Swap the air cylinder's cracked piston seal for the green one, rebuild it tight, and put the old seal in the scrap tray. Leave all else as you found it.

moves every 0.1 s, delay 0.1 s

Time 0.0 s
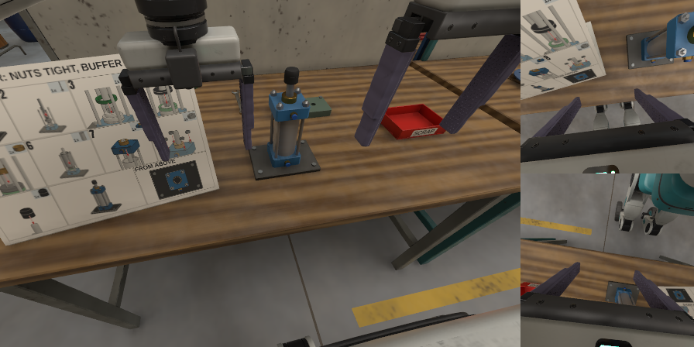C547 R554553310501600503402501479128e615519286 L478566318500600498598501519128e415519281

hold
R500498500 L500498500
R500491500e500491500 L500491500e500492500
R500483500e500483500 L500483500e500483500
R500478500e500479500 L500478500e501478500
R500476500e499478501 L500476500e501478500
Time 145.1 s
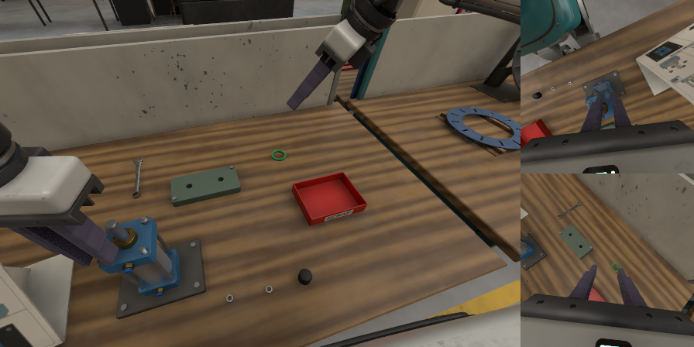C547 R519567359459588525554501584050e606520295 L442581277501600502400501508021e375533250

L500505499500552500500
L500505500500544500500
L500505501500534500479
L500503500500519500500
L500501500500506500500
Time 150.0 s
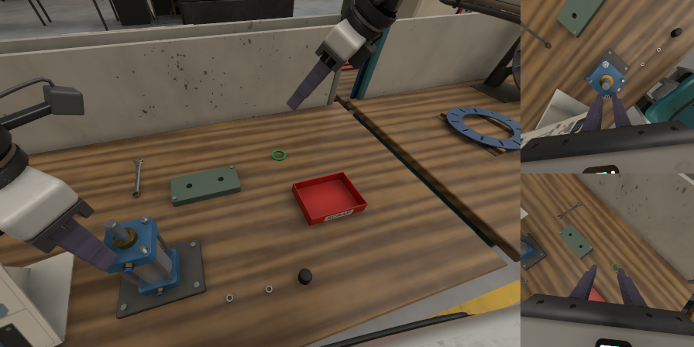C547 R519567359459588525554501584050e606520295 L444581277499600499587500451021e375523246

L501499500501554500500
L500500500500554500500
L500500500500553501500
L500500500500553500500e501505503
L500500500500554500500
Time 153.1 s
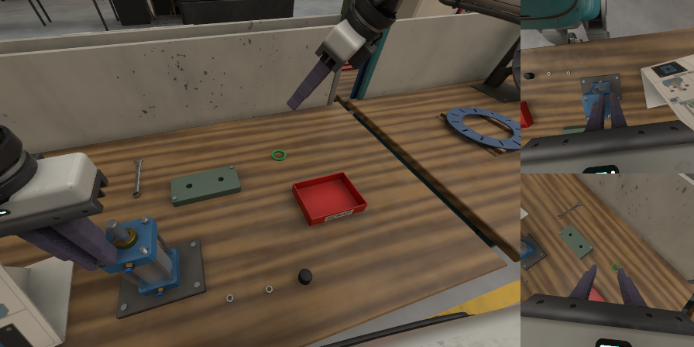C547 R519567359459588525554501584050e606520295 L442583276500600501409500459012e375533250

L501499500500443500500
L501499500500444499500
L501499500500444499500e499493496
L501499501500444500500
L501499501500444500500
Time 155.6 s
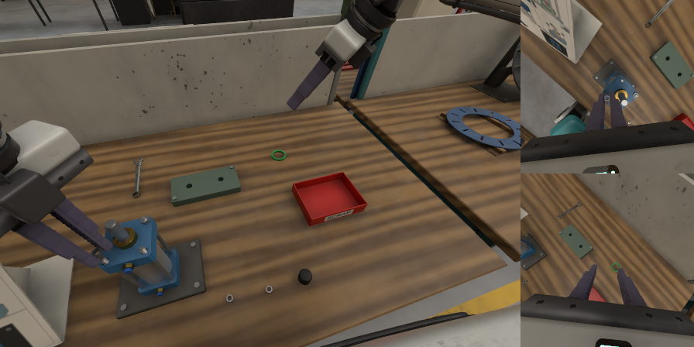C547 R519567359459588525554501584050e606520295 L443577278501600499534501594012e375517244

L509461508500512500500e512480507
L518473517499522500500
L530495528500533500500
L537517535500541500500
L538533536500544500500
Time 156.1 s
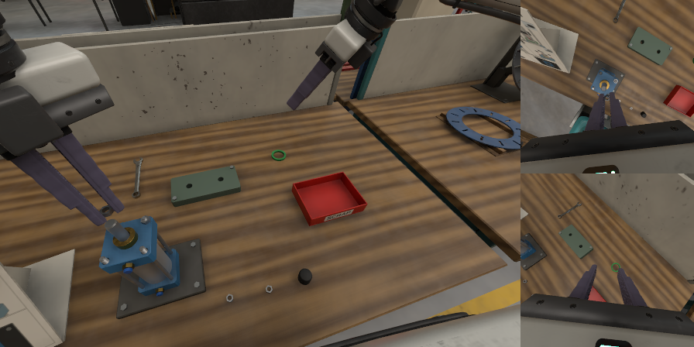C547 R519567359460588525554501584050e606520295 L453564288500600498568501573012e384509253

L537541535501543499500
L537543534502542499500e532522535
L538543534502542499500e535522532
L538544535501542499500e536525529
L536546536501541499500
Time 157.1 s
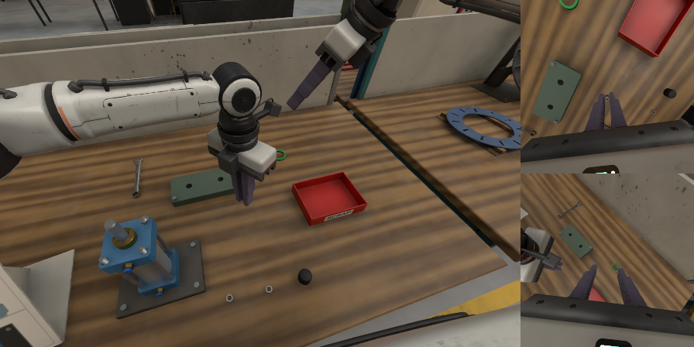C547 R519567359459588525554501584050e606520295 L493611322498600498577500437012e425536287

L503539503501504499500
L500528501501501500500
L498518501
L499510500
L499506499
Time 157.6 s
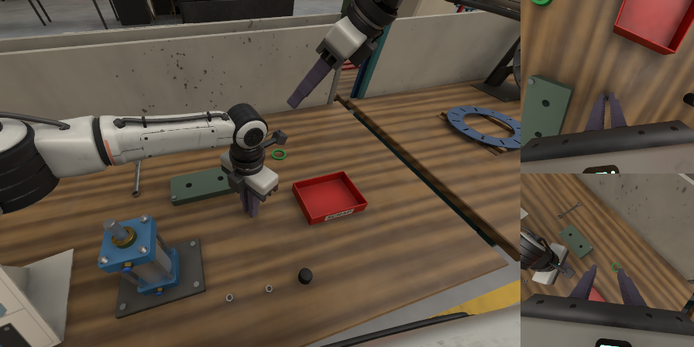C547 R519566359459588525554501584050e606519295 L494626324498600499572501431012e429545287

hold
hold
hold
L500500500500500500515
L500500500500500500511
hold
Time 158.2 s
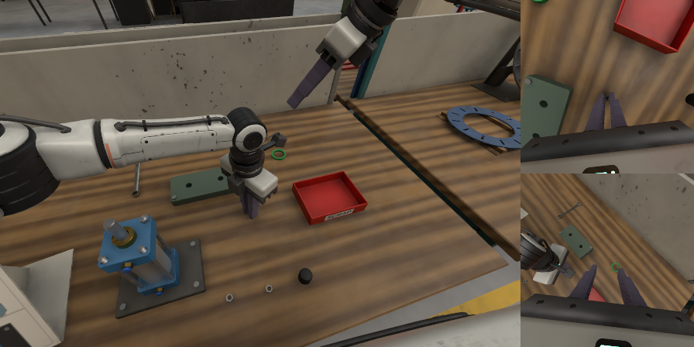C547 R519566359459588525554501584050e606519295 L494627323498600499572501431013e429546287

hold
L500496500
L499490500
L497478499500505500500
L493463497500513500500
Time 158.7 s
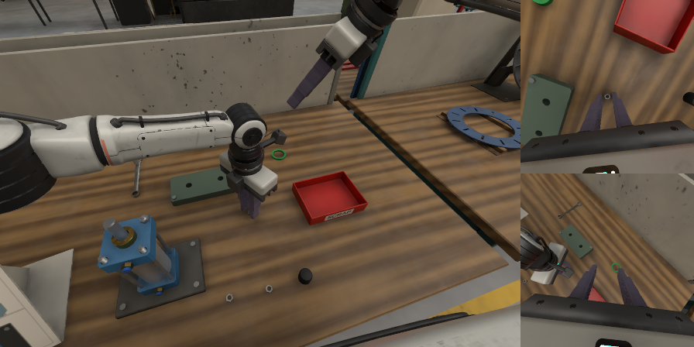C547 R519566359459588525554501584050e606519295 L494624323498600499571501430023e429545287

L488456492500526500500
L483457487500540500500e478474494
L479462484499549500503
L477468483499551500500
L476472482500551500500
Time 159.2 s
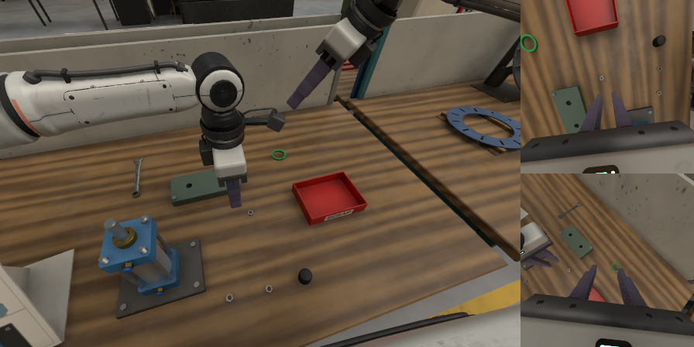C547 R519566359459588525554501584050e606520295 L485602317499600501512501401023e418533285

L477473481500552501496e475487488
L477472482499552501500
L477472483499551501500
L477474483499551500506
L478477483499551500500e481494487
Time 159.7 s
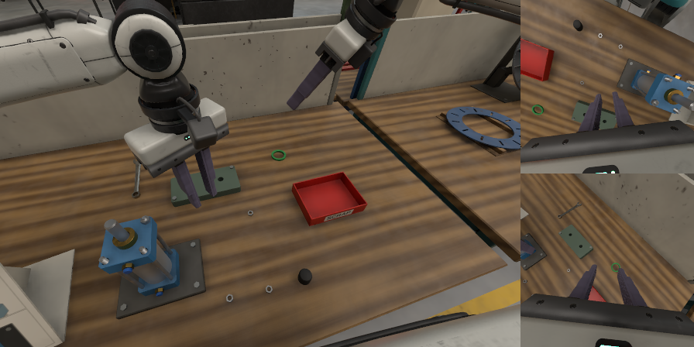C547 R519567359459588525554501584050e606520295 L471587307500600502424501436023e404528278

L478481483500551500500e481495486
L477485483500552501500e479500485
L476489483500552501500e482503486
L477493484499551500500e481506485
L478497485499547500500e482507485
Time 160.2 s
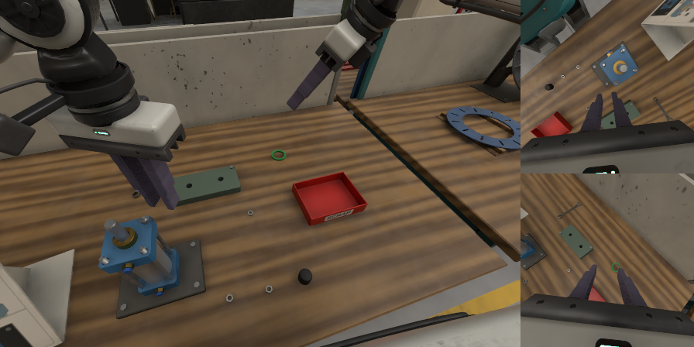C547 R519567359459588525554501584050e606520295 L457578298501600502404501529022e392527269

L482501487499539501500
L488503491500526501500
L495503497500512500500
hold
hold
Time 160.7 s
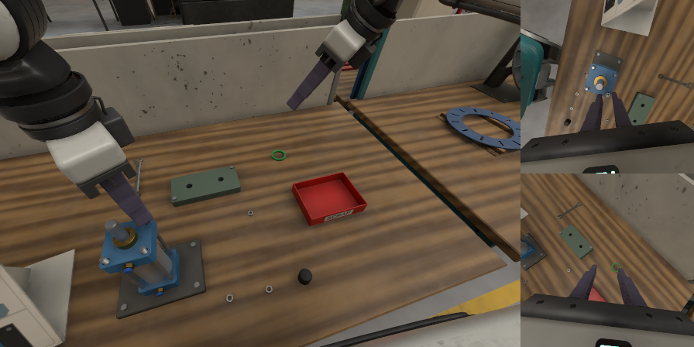C547 R519567359459588525554501584050e606520295 L451579294502600501431501572022e385531263

hold
L500505500
L500509500
L499511500
L500511500
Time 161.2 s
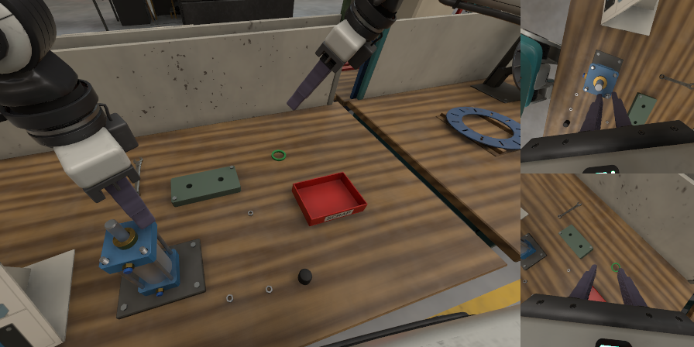C547 R519567359459588525554501584050e606520295 L451581294501600501430500572022e385532263

L500507500
L500503501
hold
L500501500
L500500500500500500478
hold
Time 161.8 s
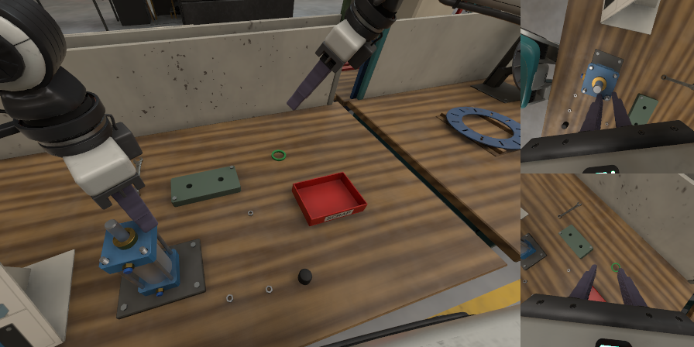C547 R519567359459588525554501584050e606520295 L451584294502600501430501572022e385534263

L500500500
hold
hold
hold
L500500500500487500500
L500500500500472500500
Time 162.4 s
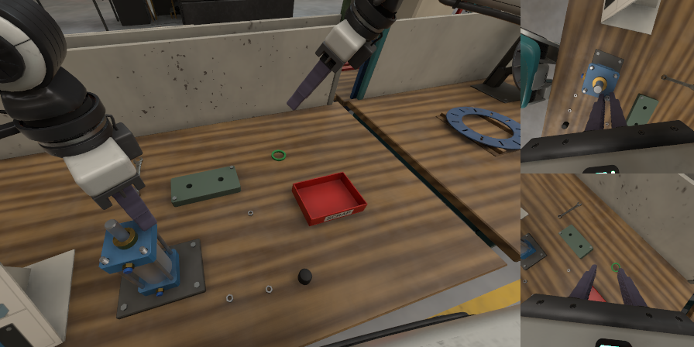C547 R519567359459588525554501584050e606520295 L451584294502600501428501570012e385534263

L500500500500460500500e499493498
L500500500500452500500
L500500500500448500500
L500500500500448500500
L501500500500448500500e501491499
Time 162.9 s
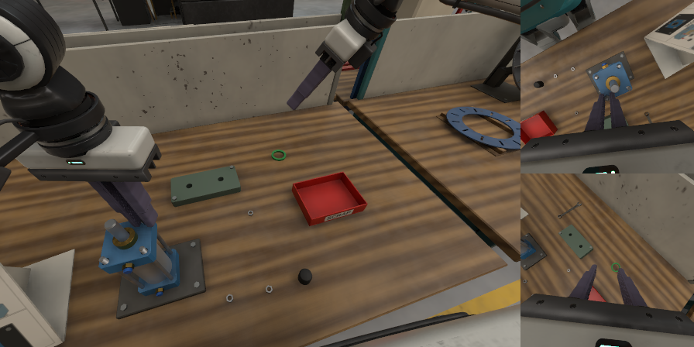C547 R519567359459588525554501584050e606520295 L451584293501600502400501492012e385531263

L501500500500447500500
L501500500500447500500
L501500500500448500500
L501500500500448500500e499494498
L501500501500448499500
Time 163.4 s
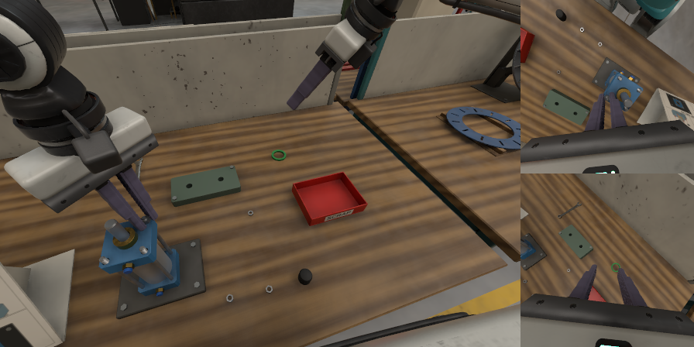C547 R519567359459588525554501584050e606520295 L451584293499600501453501412012e385528262

L501500501500448499500
L500500501500448500500e500492498
L500500501500447500500
L500500501500447500500
L500500501500448500500e499492497
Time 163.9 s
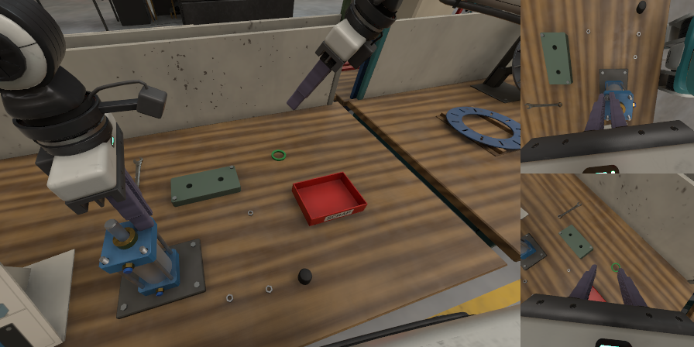C547 R519567359459588525554501584050e606520295 L452584293498600500550501413012e384524261

L500500501500448500500
L500500501500447500500
L500499501500449500500
L500500501501457500500e501491497
L500500501501467500514
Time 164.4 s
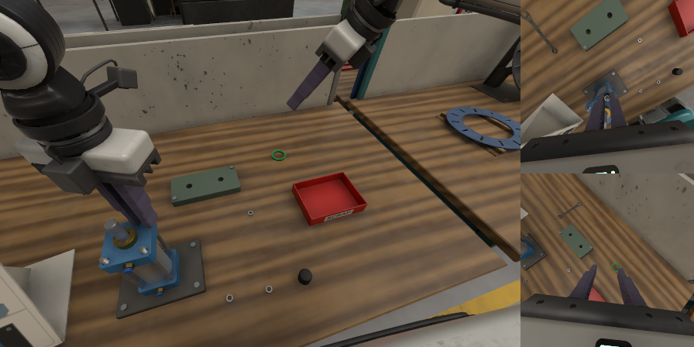C547 R519567359459588525554501584050e606520295 L453584294499600498600501492012e385521260

L500500501500481500509
hold
hold
hold
hold
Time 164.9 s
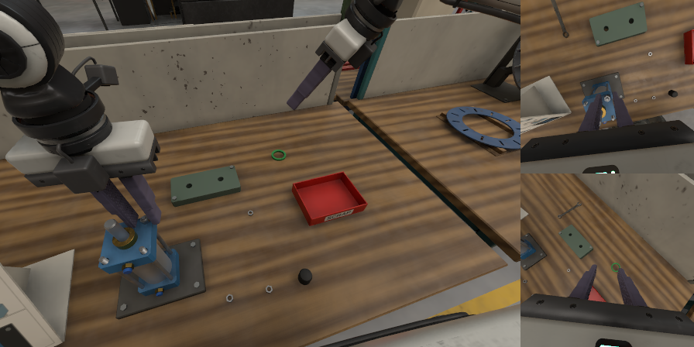C547 R519567359459588525554501584050e606520295 L452584294500600498599501516021e385519259

L500499500500502500500
L500498500500514500500
L500496500500528500500
L500493500500540500500
L500492500500549500500
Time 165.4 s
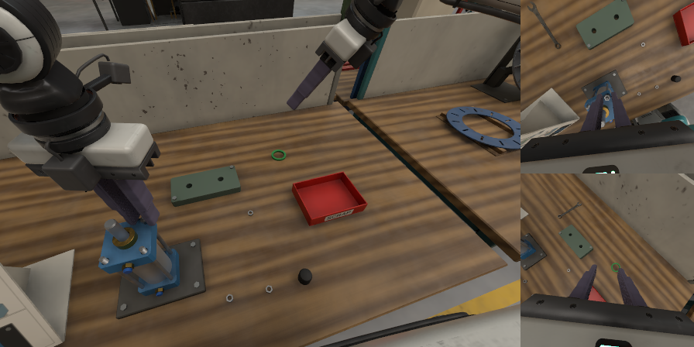C547 R519567359459588525554501584050e606520295 L453582294499600499599501486021e385520259

L500495500500553500500e500502501
L500498500500553500500
L500499500500553500500
L500500500500554500500
L500500500501554500500
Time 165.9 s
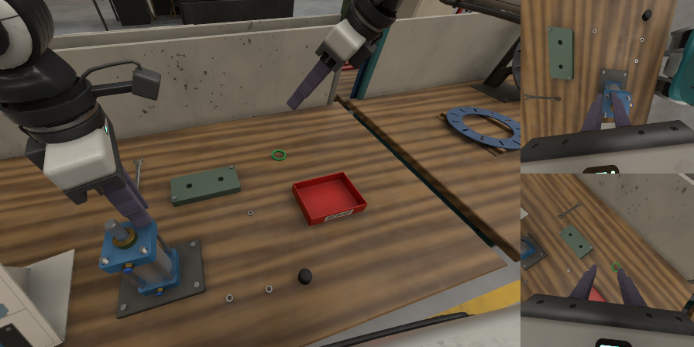C547 R519567359459588525554501584050e606520295 L452580293499600500541500409021e385523261

L500500499501553500500e500505501
L500500499500553500500
L500500500500553500500
L499501500500553500500e499506501
L499500500500554500500
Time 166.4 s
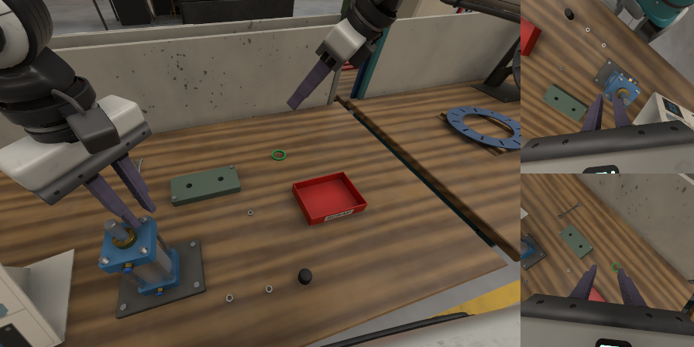C547 R519567359459588525554501584050e606520295 L451580293500600501444501417021e385527262

L500500500500554500500
L501500501500553500500
L500501501500553500500e501505502
L499502501501553500500
L500505500501553500500
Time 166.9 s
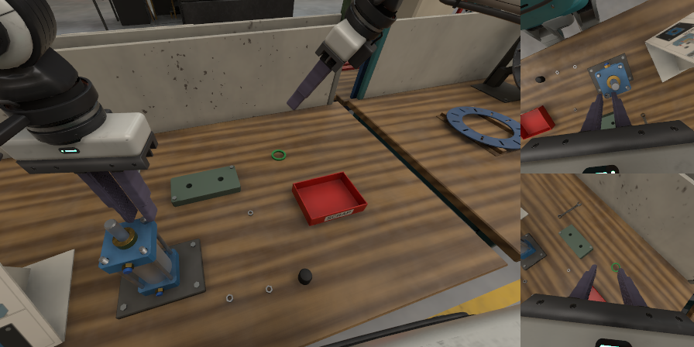C547 R519567359459588525554501584050e606520295 L450580294501600501400501506021e385530263

L500507500500552500500
L500507500500545500500e501505501
L500506500500534500479
L500503500500519500500
hold
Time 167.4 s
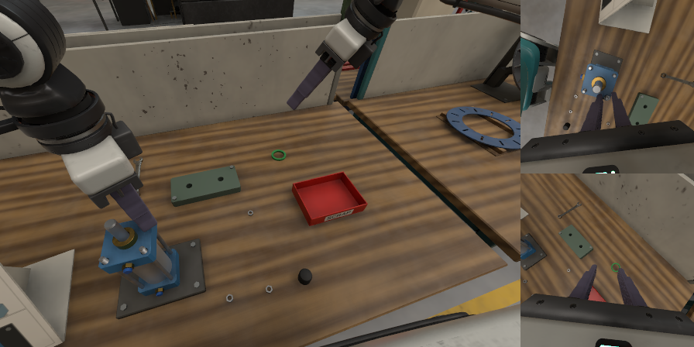C547 R519567359459588525554501584050e606520295 L451584294501600500435501576021e385535264

hold
hold
hold
L499500501500497500500
L500500501500486500500
L500500501500472500500
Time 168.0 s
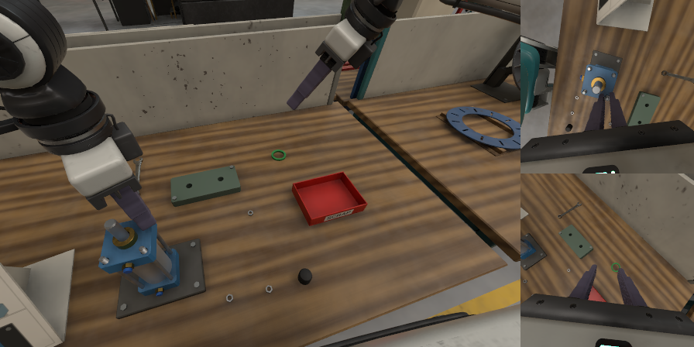C547 R519567359459588525554501584050e606520295 L451584294502600500434501575012e385535264

L500500501500459500500
L500500501500451500500e499493498
L500500501500447500500
L500501501500446500500
L500500501500446500500
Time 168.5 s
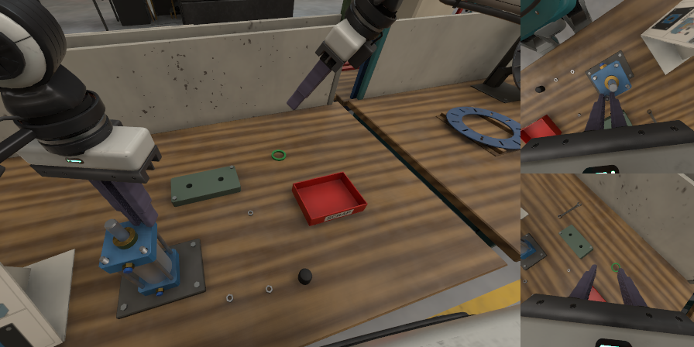C547 R519567359459588525554501584050e606520295 L451584294501600501400501499012e385533263

L500500501500447500500e499494498
L500500501500447500500
L500500501500446501500
L500500501500446501500e500493499
L500500501500447500500
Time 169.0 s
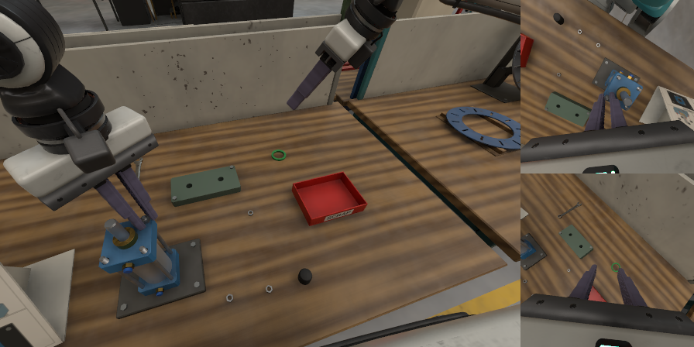C547 R519567359459588525554501584050e606520295 L451584293499600501449500414012e384530262

L501500501500447500500e500491498
L501500501500447500500
L501500501500446500500
L501500501500446500500
L500500501500447500500e501491498
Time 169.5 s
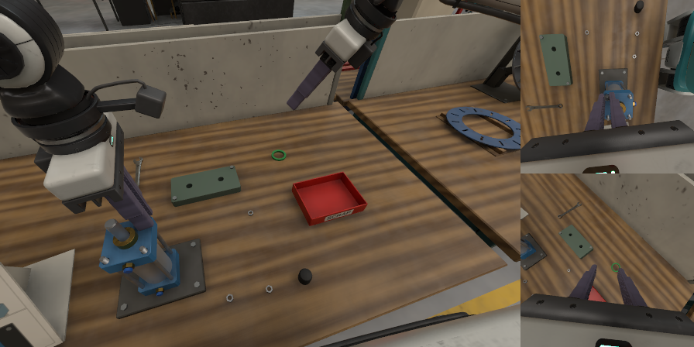C547 R519567359459588525554501584050e606520295 L452584293499600500548500412012e384527261

L500500501500447500500
L500500501500446500500
L500500501500448500500
L500500501500456500500
L501500501500466501500e501492499
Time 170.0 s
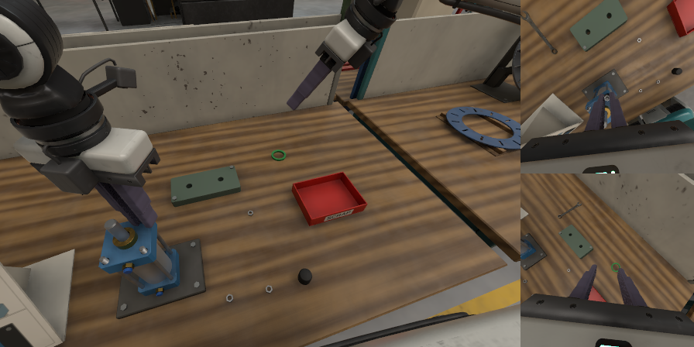C547 R519567359459588525554501584050e606520295 L453584294500600498600500492012e384523260

L500500501500481501500
L500500501500494500500
hold
hold
L500500501501500500515
L500500501501500500509
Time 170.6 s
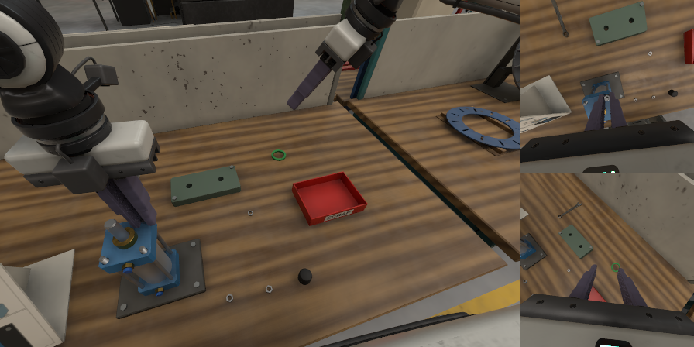C547 R519567359459588525554501584050e606520295 L453583294500600498599501516012e385521260

hold
L500500501500501500500
hold
hold
hold
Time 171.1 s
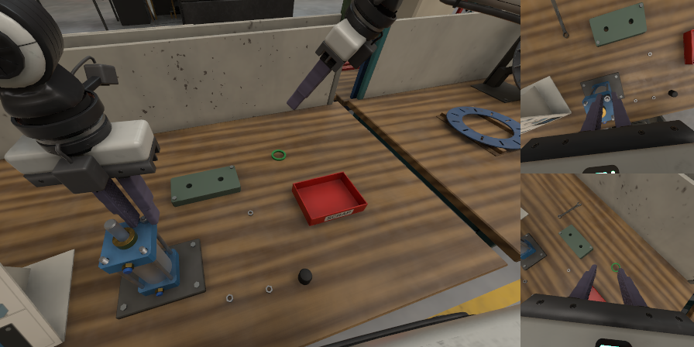C547 R519567359459588525554501584050e606520295 L452583294500600499599501516021e385521260

hold
L500499500500507500500
L500496500500520500500
L500494500500534500500
L500493500500546500500
L500494500500552500500e501503502
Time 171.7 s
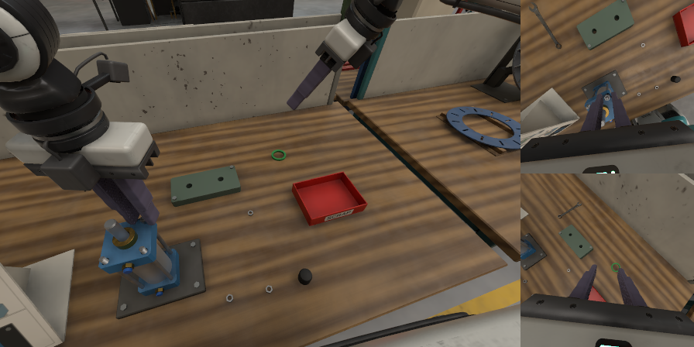C547 R519567359459588525554501584050e606520295 L453582294499600499599501487021e384522260

L500497500500553500500e501503502
L501499500500553500500
L500500500500553500500
L500500500500554500500
L500500500500554500500e501505502
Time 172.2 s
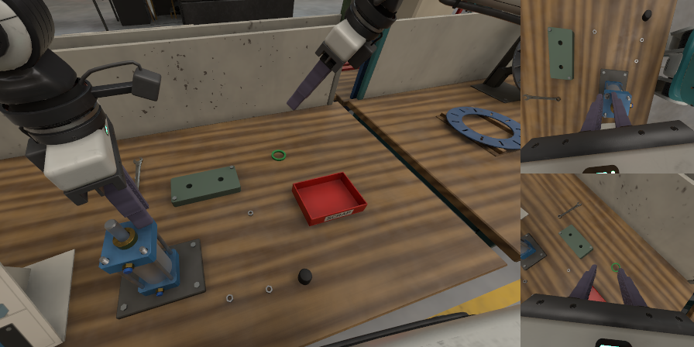C547 R519567359459588525554501584050e606520295 L452580293499600500541500409021e385525261

L500500500501553500500
L500500500501553500500
L500501500500553500500
L500501500500553500500e501504502
L500500500500554500500
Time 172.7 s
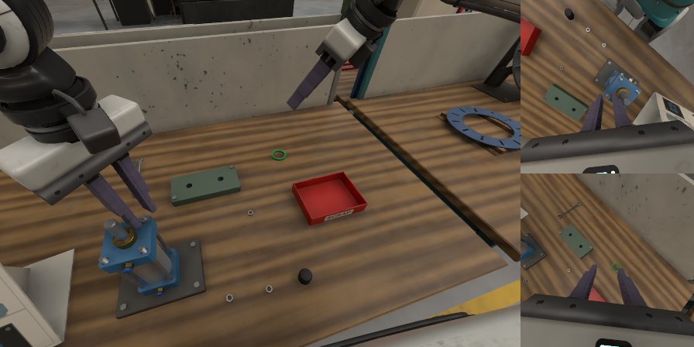C547 R519566359459588525554501584050e606520295 L451580293500600501444501417021e385529263

L500499500501554500500
L500500500501553500500e500497499
L500501500500553500500e499494498
L499502500500553500500
L500506500500554500500e500506501
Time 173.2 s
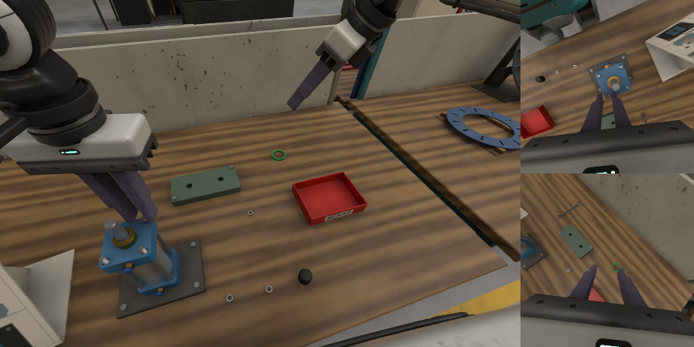C547 R519567359459588525554501584050e606520295 L451580293501600501400501506021e385530263

L500508500500549500500
L500507500500540500500
L499504500500526500479
L499502500500511500500
hold
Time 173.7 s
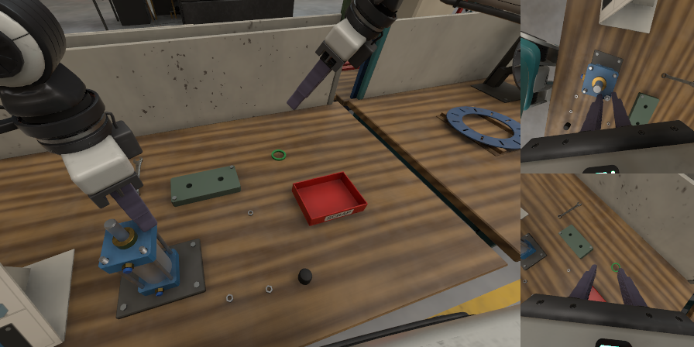C547 R519567359459588525554501584050e606520295 L451583294501600500435501576021e385533263

L500500500500500500500
hold
hold
L500500501500492500500
L500499501500479500500
L500499501500466500500
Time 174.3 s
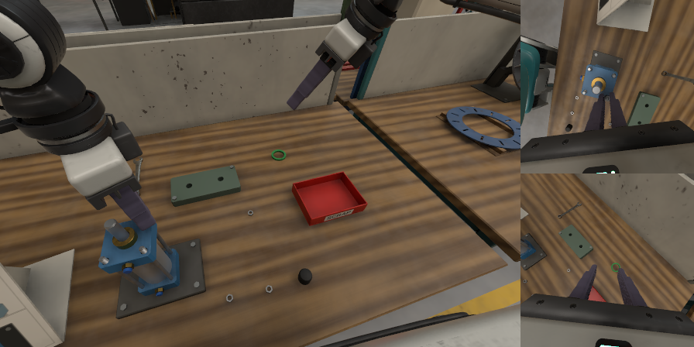C547 R519567359459588525554501584050e606520295 L451584294501600500433501574012e385534263

L500499501500455500500e500494499
L500499501500448500500
L500499501500446500500
L500499501500447500500e500491498
L500500501500447500500
